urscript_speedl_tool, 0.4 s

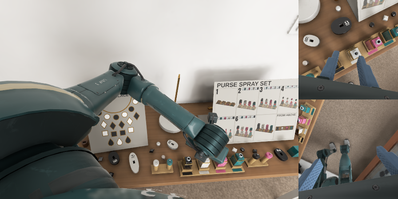R 410 211 10, 0 100 0, 74 0 -67, 110. L 194 483 264, 24 90 37, 81 2 -58, 37. Base. Head 42 42. Camera 624, 0 67 74, 100 0 0

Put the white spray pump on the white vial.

speedl(in_tool([0.000, 0.000, 0.000, 0.00, 0.00, 0.00]), a=5) # right
rq_move(0) # right
speedl(in_tool([-0.115, -0.141, -0.039, -0.12, -0.50, 0.38]), a=5) # left
rq_move(169) # left
set_base([0.000, 0.000, 0.000])
set_head([0.00, 0.00])
